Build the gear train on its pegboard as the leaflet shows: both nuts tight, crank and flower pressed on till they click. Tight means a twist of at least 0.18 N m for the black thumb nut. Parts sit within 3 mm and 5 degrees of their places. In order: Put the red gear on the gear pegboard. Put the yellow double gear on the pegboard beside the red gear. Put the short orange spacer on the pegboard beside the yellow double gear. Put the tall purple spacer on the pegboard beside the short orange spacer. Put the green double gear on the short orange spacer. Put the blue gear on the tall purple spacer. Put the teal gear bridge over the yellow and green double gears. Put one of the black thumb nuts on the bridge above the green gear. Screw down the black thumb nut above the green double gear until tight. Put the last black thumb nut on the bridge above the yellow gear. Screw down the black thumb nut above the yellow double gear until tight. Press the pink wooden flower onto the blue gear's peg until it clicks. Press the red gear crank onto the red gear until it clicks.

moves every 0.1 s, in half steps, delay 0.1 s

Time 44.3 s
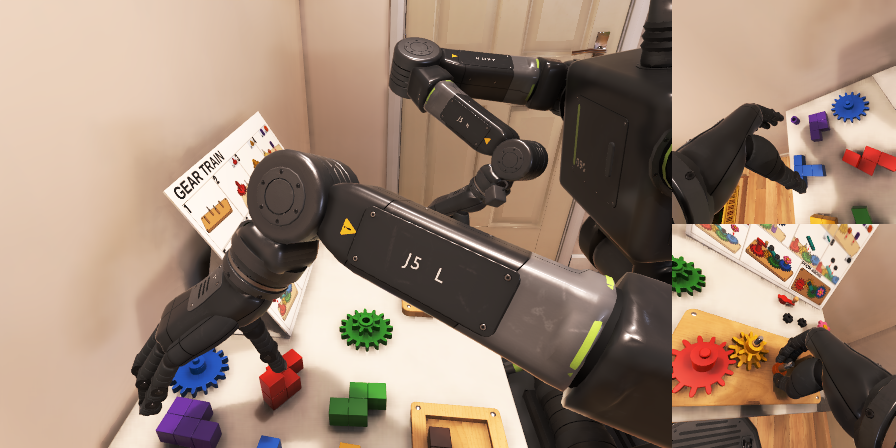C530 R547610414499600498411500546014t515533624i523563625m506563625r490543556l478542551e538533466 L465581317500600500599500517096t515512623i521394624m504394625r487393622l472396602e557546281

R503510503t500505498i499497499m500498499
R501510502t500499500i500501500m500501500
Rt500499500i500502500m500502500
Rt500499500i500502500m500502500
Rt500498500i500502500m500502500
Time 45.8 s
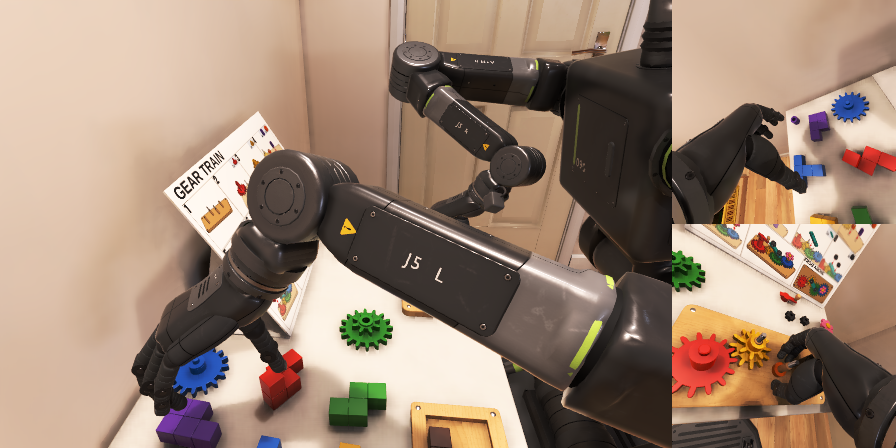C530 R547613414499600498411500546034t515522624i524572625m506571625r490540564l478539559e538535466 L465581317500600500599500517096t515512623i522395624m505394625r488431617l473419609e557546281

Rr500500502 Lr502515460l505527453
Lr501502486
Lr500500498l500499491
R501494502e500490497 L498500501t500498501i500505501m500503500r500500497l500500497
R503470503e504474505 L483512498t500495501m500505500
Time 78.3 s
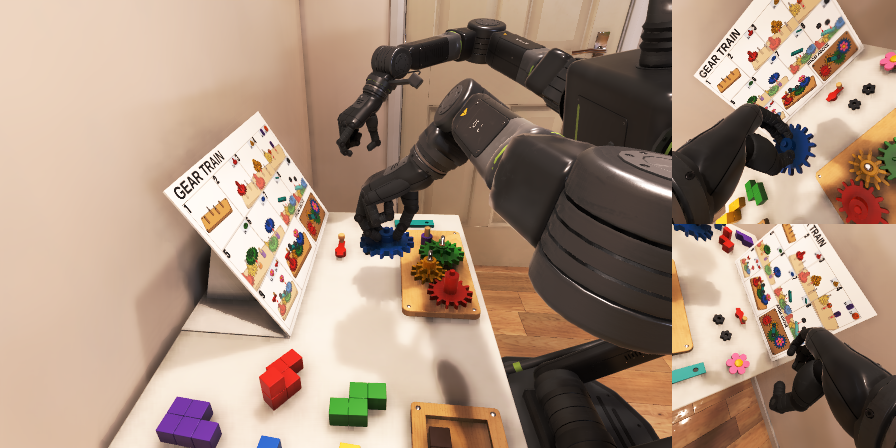C530 R508582474500600499418499443029t516517607i516577608m506544574r490540566l479539560e594528531 L517582387500600500595500469015t515468624i525438625m505438625r490457556l478459551e543532298

L557516593502502499500m500510496e450492604
L557516590502504499500i497512496e460492609
L559516589500504500500e465500613
L563518591500504500500e473506622
L560526588e483514622
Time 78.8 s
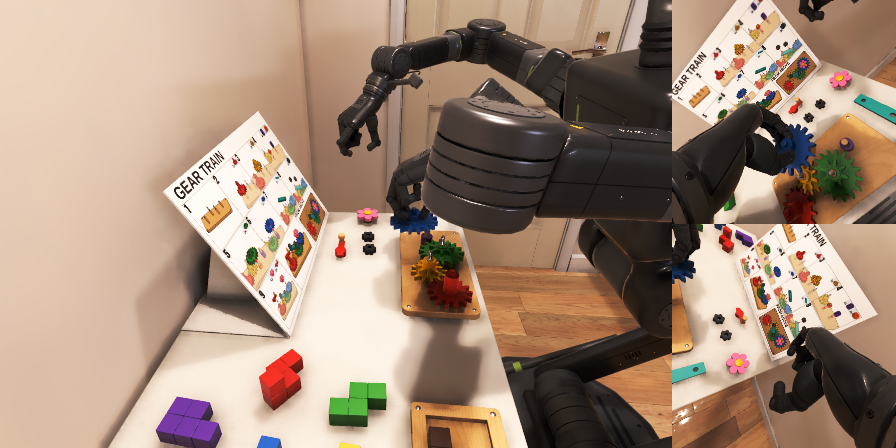C530 R508582474500600499418499443029t516517607i516577608m506544574r490540566l479539560e594528532 L533587412501600500594499467015t515468624i524438625m505438625r490457556l478459551e530530327

L553536578501502502500e491520610
L535540549
L516538520502502499500
L505524503502502499500
hold
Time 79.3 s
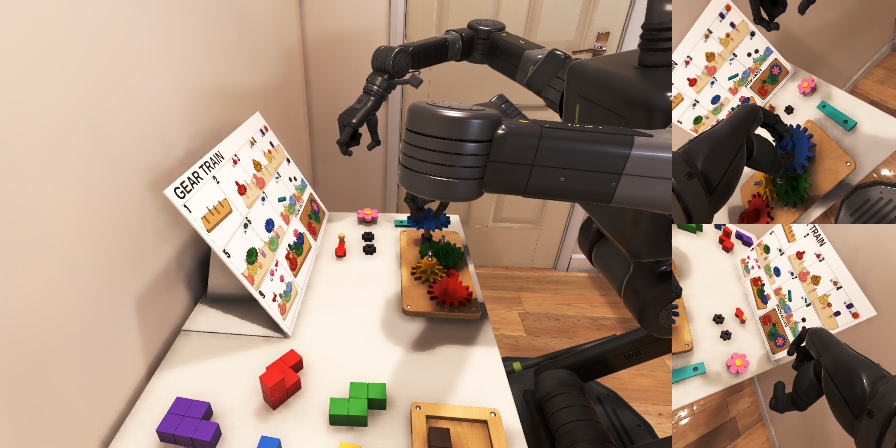C530 R508582474499600499418499443029t516517607i516577608m506544574r490540566l479539560e593528531 L542597427501600500594499465015t515468624i524438625m505438625r490457556l478459551e528536350

hold
hold
L502498499
L502502499503506503500
L503508497504512505500
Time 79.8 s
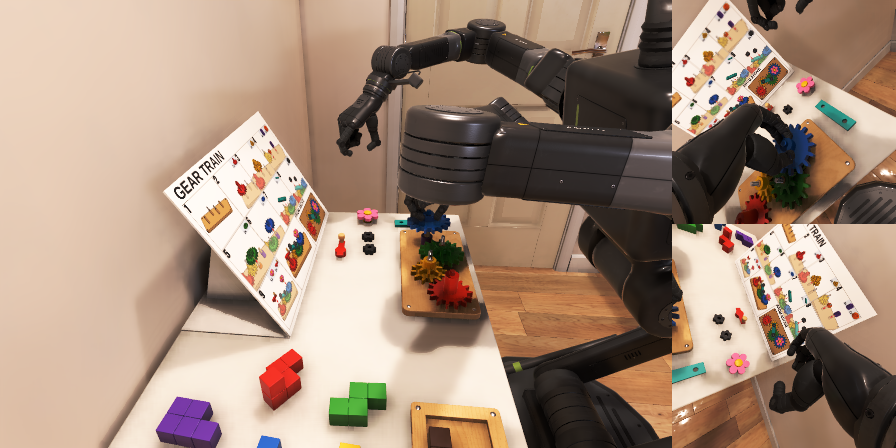C530 R508582474499600499418499443029t516517607i516577608m506544574r490540566l479539560e594528531 L542597427500600501593500464015t515468624i524438625m505438625r490457556l478459551e528537350

L502510496505510503500
L500508497
L502508499
L504508499
L503508497
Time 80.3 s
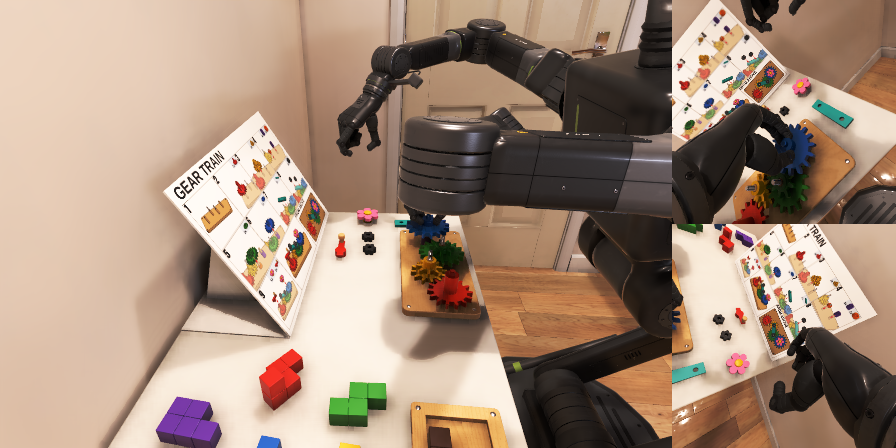C530 R508582474499600499418499443029t516517607i516577608m506544574r490540566l479539560e593528531 L542600427498600503591503459015t515468624i524438625m505438625r490457556l478459551e527539348

L500508497
L500508497
L503506497t501484495i498509497m500507497
L503506497t500495499i499503499m500502499
L502506499t500501500i500499500m500499500
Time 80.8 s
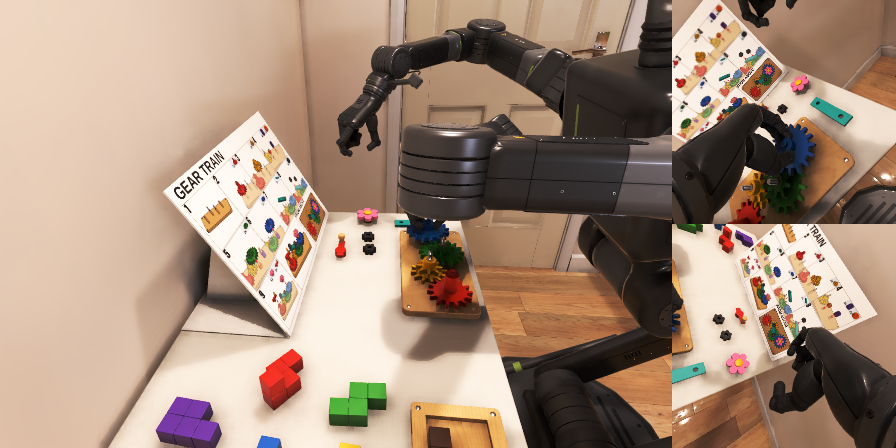C530 R508582474500600499418499443029t516517607i516577608m506544574r490540566l479539560e594528531 L542602427498600503591503459015t515468624i524438625m505438625r490457556l478459551e527540348

L502504499t500501500i500499500m500499500
Lt500501500i500498500m500498500
Lt500502500i500498500m500498500
Lt500505500i500494500m500494500r500501501l500501501
Lt500508500i500492500m500492500r500502504l501502503
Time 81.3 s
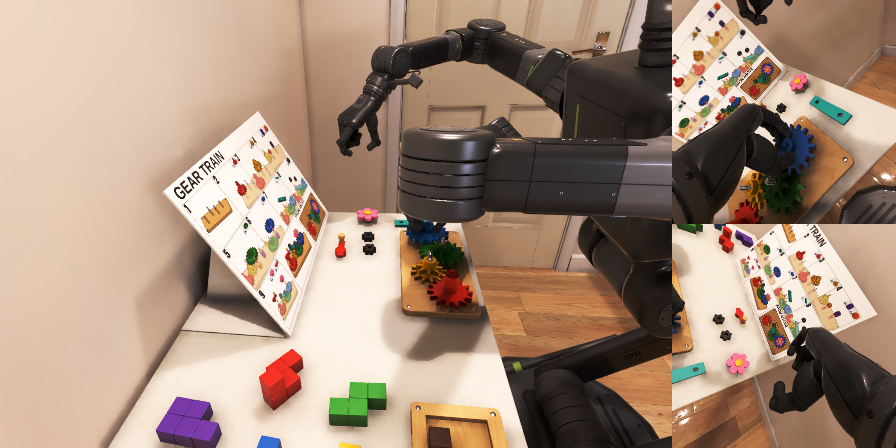C530 R508582474499600499418499443029t516517607i516577608m506544574r490540566l479539560e594528531 L542604427498600503591503459021t515471624i524435625m505435625r490457556l478459551e527541348

Lm501494500l500502505
Lr500501507
L502496499r500501505
L502482499r500501504l500499503
L502464499r500500502e503472500
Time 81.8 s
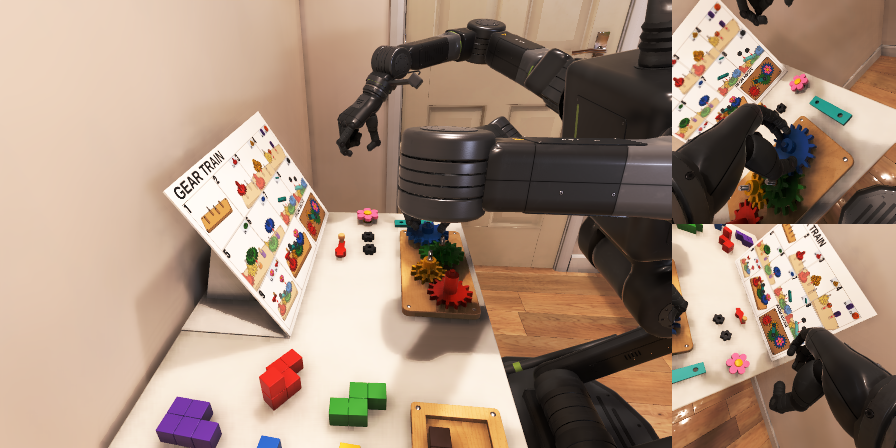C530 R508582474500600499418499443029t516517607i516577608m506544574r490540566l479539560e594528531 L542603427499600503591503459036t514479624i524427625m506428625r490460564l478461556e527541348

L502458499m500499500r500500502l501500502
L500458500l501500501
L500474500l500500501
L502488499l500500501
hold
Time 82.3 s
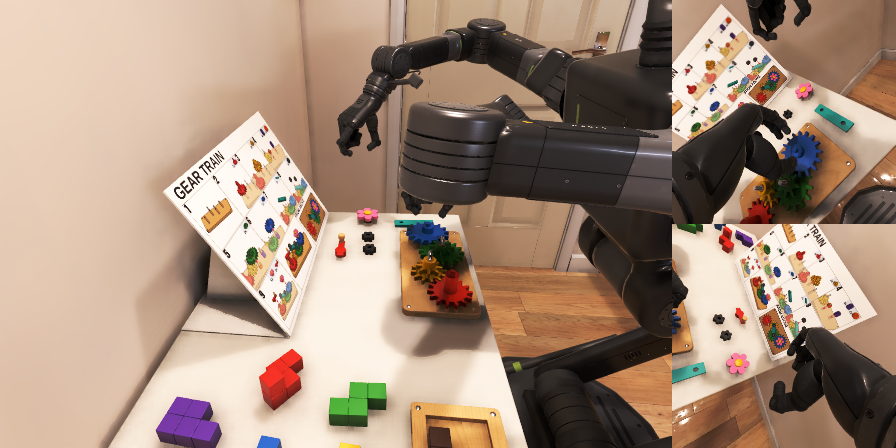C530 R508582474499600499418499443029t516517607i516577608m506544574r490540566l479539560e593528531 L542595427498600503591503459036t514479624i524427625m506427625r490460566l479460559e528535347

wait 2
Lt501503501i499496501m500503499
Lt500512502i497486502m499516489
Lt500524501i496475500m499527471
Lt500528498i495473497m500523460
Lt501522497i494481496m501513466
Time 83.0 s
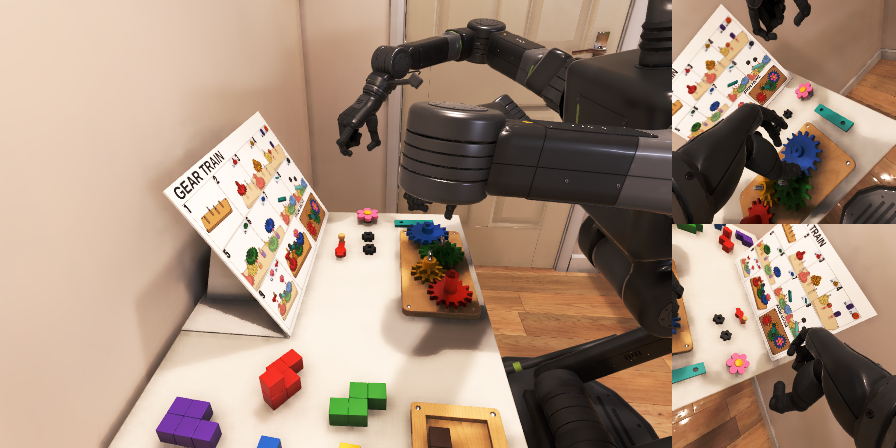C530 R508582474499600499418499443029t516517607i516577608m506544574r490540566l479539560e593528531 L542595427498600503591503459051t515495626i521408627m505450605r490460566l479460559e528535347

Lm501503481
Li497497499m500502492
Lm500500494
hold
hold
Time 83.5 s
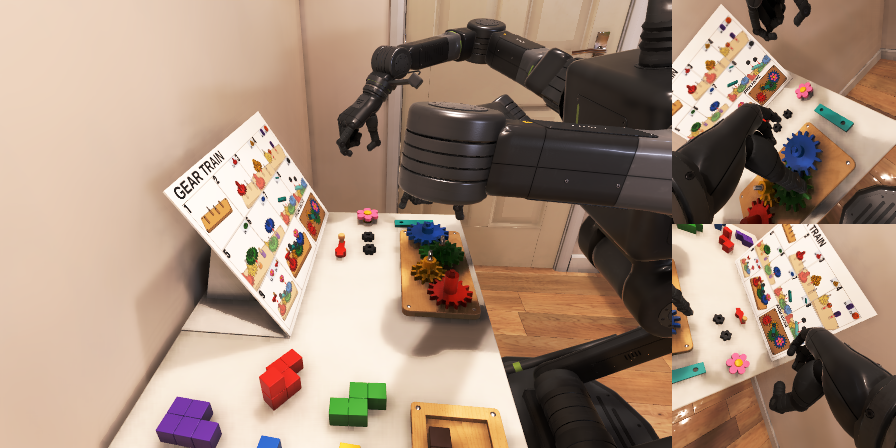C530 R508582474499600499418499443029t516517607i516577608m506544574r490540566l479539560e594528531 L542595427498600503591503459072t515512623i515394623m506457576r490460566l479460559e528535347

hold
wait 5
R491488515500508500500 L498502514498514501500t500497501i500503501
R481480534500518500500 L497504528498530501500t500496501i500504501
R472474548500526500500 L499506534500536500500
R467472555502528499500 L498508532500536500500t500496501i500504501
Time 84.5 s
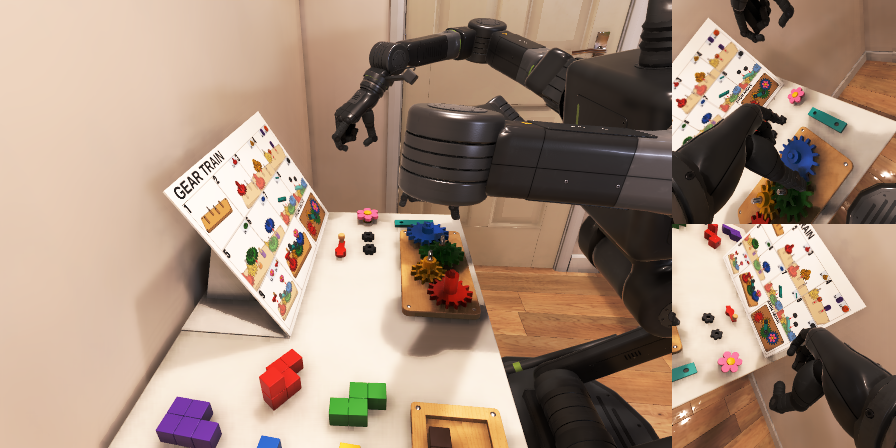C530 R505579479500600499413499450029t516517607i516577608m506544574r490540566l479539560e594528532 L542595432498600502585503447067t516509624i515398624m506456574r490460566l479460559e528536348

R466468556502530499500 L500508531500536500500
R466468553501530502500e496484495 L500506531500536500500t499496500i499504501e499500498
R471472547501524502500 L500504531500536500500t500496501i500506501
R479478538501518502500 L500504531500536500500t500489502i500512502m500500497r500500498l500500498
R489488519500510500500 L501504533500536500500t500497500i500502500m500501500r499500500l500501500
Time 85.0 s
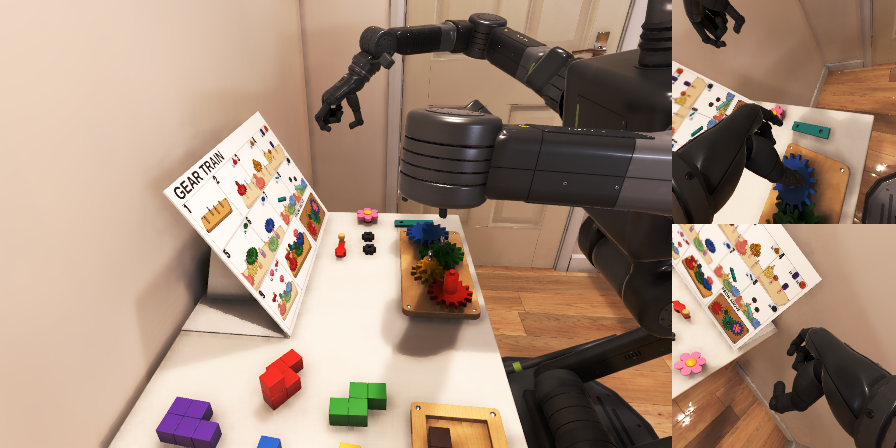C530 R497572494500600499404499473029t516517607i516577608m506544574r490540566l479539560e593525531 L541598441499600502562502422059t515504625i515404626m506456574r490460566l479460559e527537348

L502504534500536500500t500495501i500504501m500500499r500500499
L502504534500536500500t500505499i500496499m500500502r500500501
R503498497 L501506533500536500500t500501499i500501499
L500508531500536500500i500499499m500500501e501500517
L500512531500536500500i500502499e502502522
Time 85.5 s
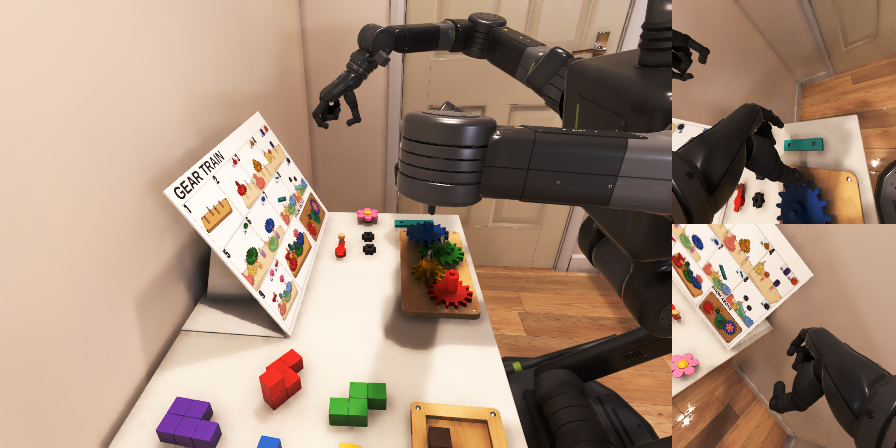C530 R496572495500600499403499476029t516517607i516577608m506544574r490540566l479539560e593525530 L541600451500600501533500406054t516501625i515408626m506456574r490460566l478461559e528538351

L498514530500536500500t500497499i500503498e502508522
L499516527500536500500t500496499
L499520524500536500500t500496499i500502500
L502522522501534502500t500499500i499500500e501544520
L501526514501524502500t499499499e502558512
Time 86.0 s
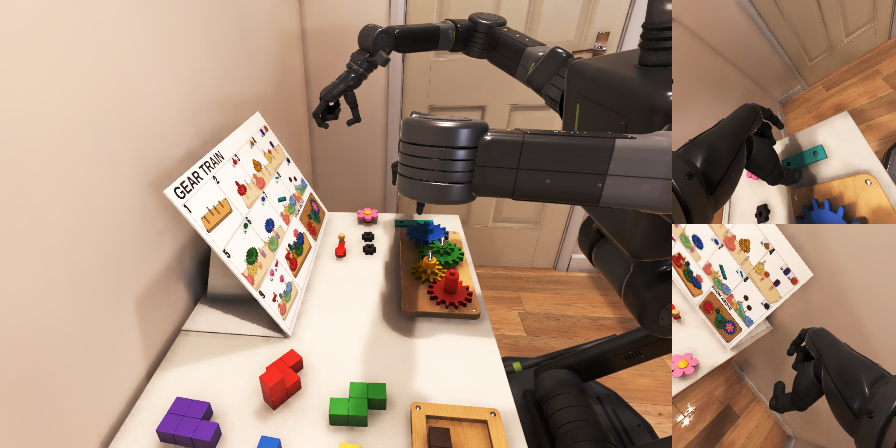C530 R496572495500600499403499476029t516517607i516577608m506544574r490540566l479539560e593525530 L541605459501600500500500400047t516496624i515411624m506456574r490460566l478461559e528541357

L499528506500512500500e502556506
L500516500t498499500e503534503
Lt500501500i501500500
hold
Lt501500500
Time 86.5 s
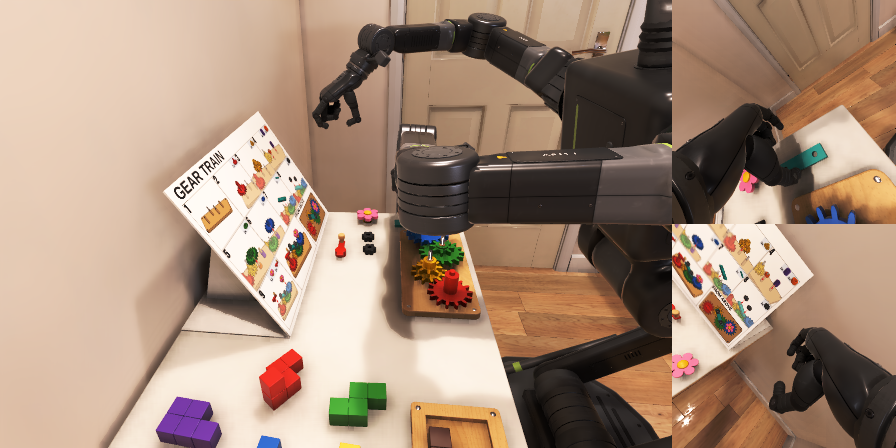C530 R496572495500600499403499476029t516517607i516577608m506544574r490540566l479539560e593525530 L541610461500600500492500400047t515496623i515411624m506456574r490460566l478461559e528551359

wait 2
L503510497e503522500
L503524497500502500500e504544499
L500526497e506546501
L500520500e507536502
L502510509e508524509
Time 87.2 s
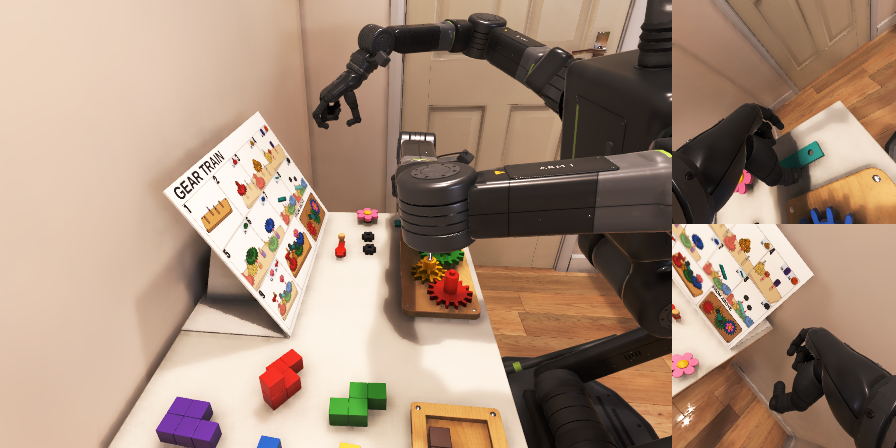C530 R496572495500600499403499476029t516517607i516577608m506544574r490540566l479539560e593525530 L541614460501600500491500400047t515496623i515411624m506456574r490460566l478461559e529558358

L505502516e508520519
L506498523
L504494520t500499498i500502495
L502486506t500495493i500505492
L499478486t500493490i500507489
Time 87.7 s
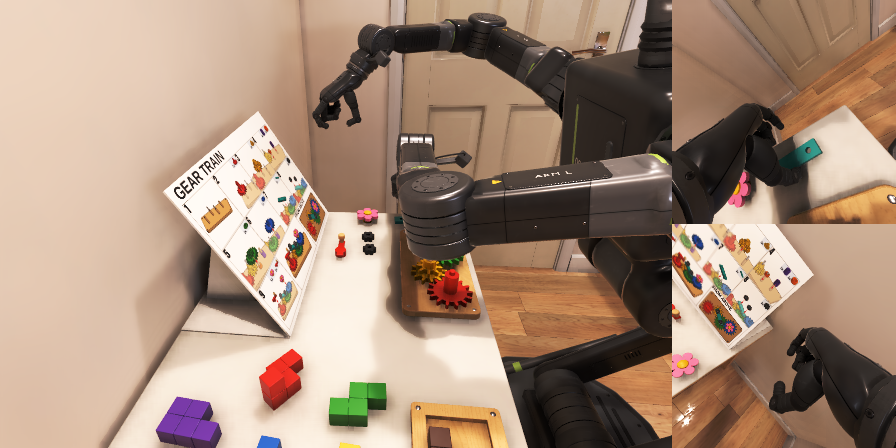C530 R496572496500600499403499476029t516517607i516577608m506544574r490540566l479539560e593525530 L541615465501600500491500400046t515495623i515412623m506456574r490460566l478461559e531562363

L496486473t501489485i501510488
L495500468t501488489i501511491
L498504478t500498498i500501499
Lt500494499i501506497m500500498r500499498l501499499
Lt500498499i500502499m501500500r500499500l501500500
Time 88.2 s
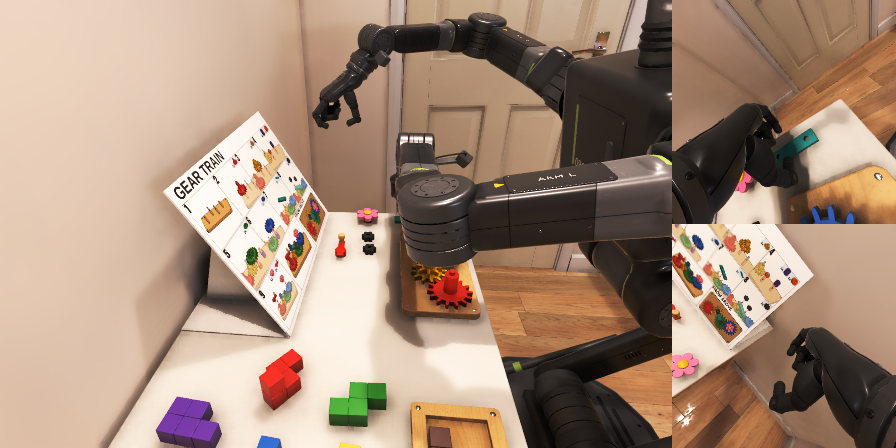C530 R496572495500600499403499476029t516517607i516577608m506544574r490540566l479539560e593525530 L540614460500600500491500400026t516482608i516426609m506456574r490460566l478461559e530562357

L502498499t501493496i502509496m500500499r500500499l500499499
Lt501490495i502511496m500500497r500500497l500500498
Lt500502499i500500501m499500501r500500501l500500501
L502500496t500503501i499495502
L502512496501496502500m500500502r500500502l500500502
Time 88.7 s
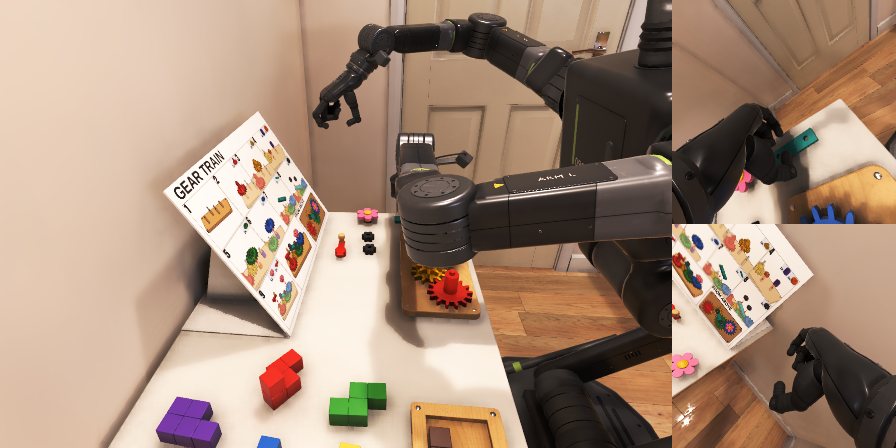C530 R496572495500600499403499476029t516517607i516577608m506544574r490540566l479539560e593525530 L540614460501600500491500400013t517474605i518435605m506457572r490460564l479461558e530562357

L502524496501492502500m500500501r500500501
L502528496500494500500
L503526497t500497500i500503500
L502514499t501495500i501505500
hold
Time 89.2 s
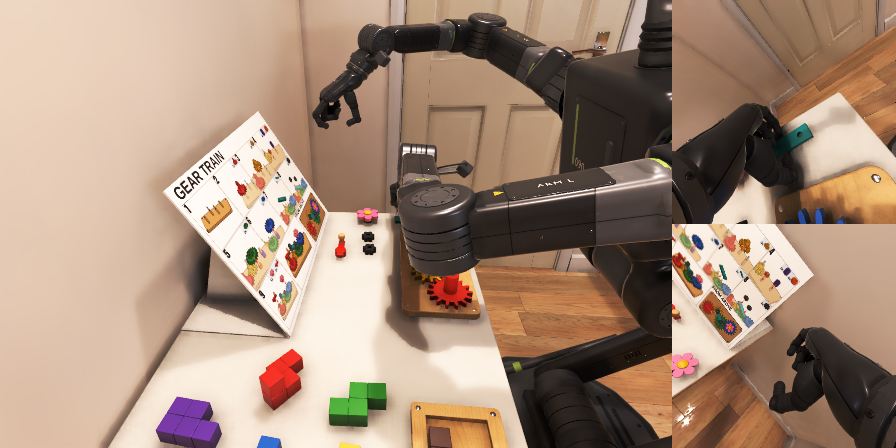C530 R496572495500600499403499476029t516517607i516577608m506544574r490540566l479539560e593525530 L540620459500600500495500400021t516479607i517429608m506457574r490460566l479461560e530565357

Li501505500
Lt500498499i500505500
Li500505500
L503498497t500497500i500505500
L503500497t500500499i500501500
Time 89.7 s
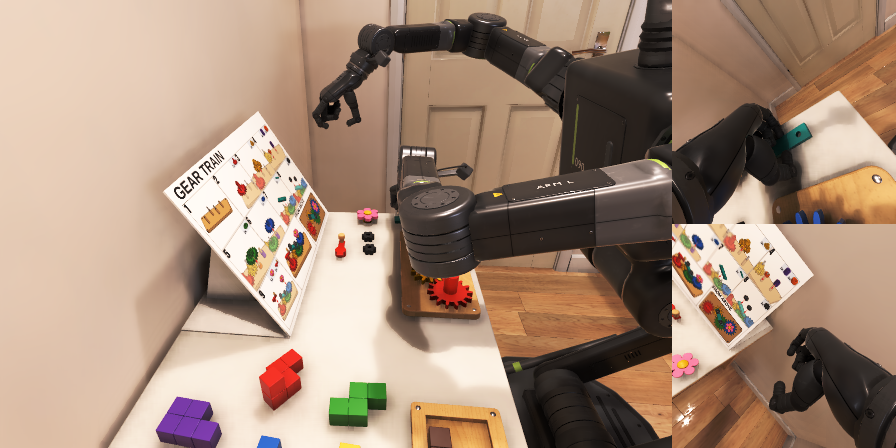C530 R496572495500600499403499476029t516517607i516577608m506544574r490540566l479539560e593525530 L540620460500600500495500400012t517473606i518436608m506457574r490460566l479461560e531565357

Lt501496499i501504498m500500498r500500498l500500498
L500502497t501491497i502508496m500500497r500500497l501500497
Lt501490496i502509495m500500497
Lt501489496i502511495m500500497r500500497l501499497
L502500499m500500497r500500497
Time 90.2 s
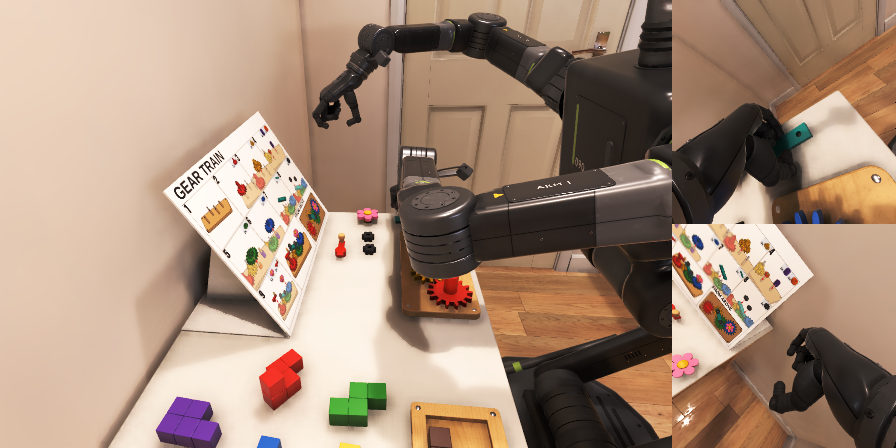C530 R496572495500600499403499476029t516517607i516577608m506544574r490540566l479539560e593525530 L540620459500600500495500400010t518472606i519437607m506457572r490460564l479461557e531565357

Lt500490496m500500497l500500498
Lm500500497r500500497l500500498
hold
Lm501500497r500500497l500499498
L502496499
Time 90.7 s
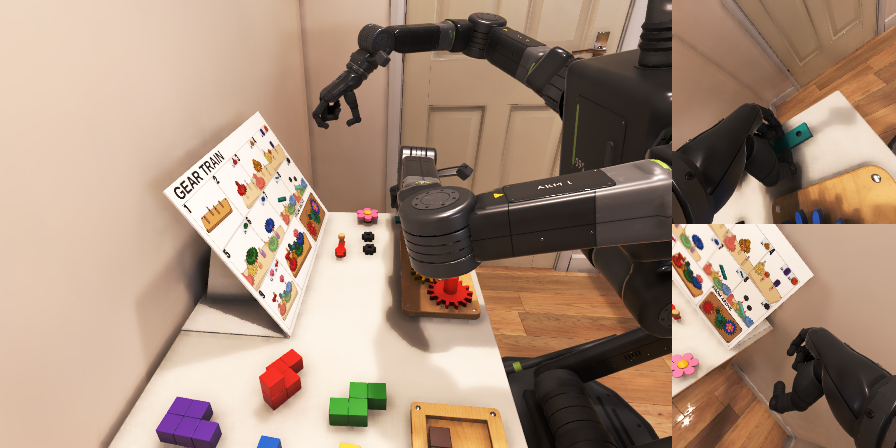C530 R496572495500600499403499476029t516517607i516577608m506544574r490540566l479539560e593525530 L540620459500600500495500400010t518471607i519437608m506457567r491460559l479460554e531565357

L503472500i501512495m500500497r499499498l500499498
L503444500500498500500
L502424493500496500500
L503420485500494500500i502512494m500499499r500499499l500499499
L503428472500482500500
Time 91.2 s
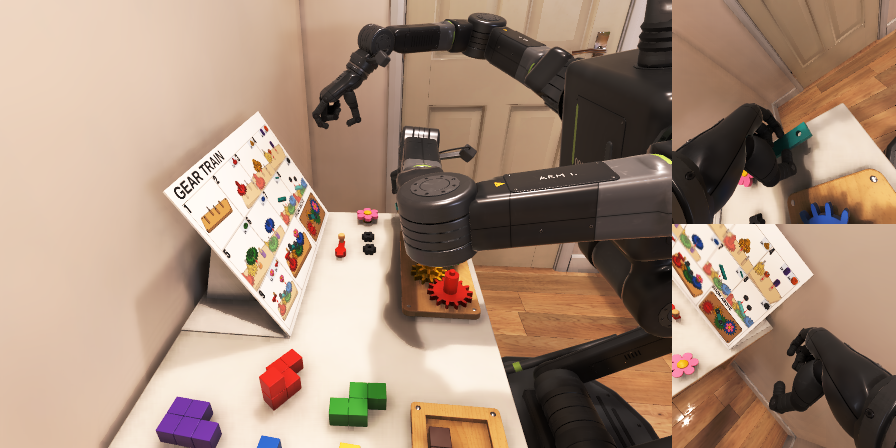C530 R496572496500600499403499476029t516517607i516577608m506544574r490540566l479539560e593525530 L540609459500600500497500400010t518471607i518437608m506457564r490459557l478459551e529560356

L505442458500470500500e491458463
L505460442500464500500m500499499r500498499
L506472434500464500500
L505484429500464500500
L501492428500464500500
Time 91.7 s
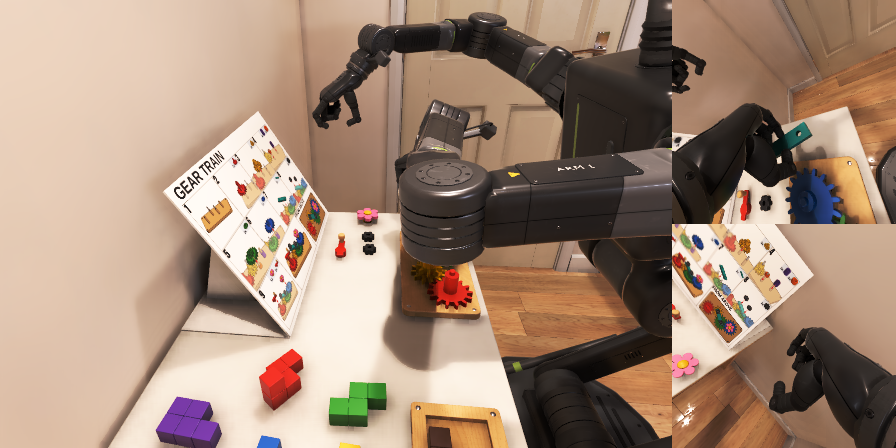C530 R496572495500600499403499476029t516517607i516577608m506544574r490540566l479539560e593525530 L541597445500600501525501403010t518471607i518437608m506455563r490457556l478458551e527552345

L502496429499464498500
L505498429499464498500
L506496431498464501500e505494458
L504496432498464501500e504492461
L503496431499464498500e507494461
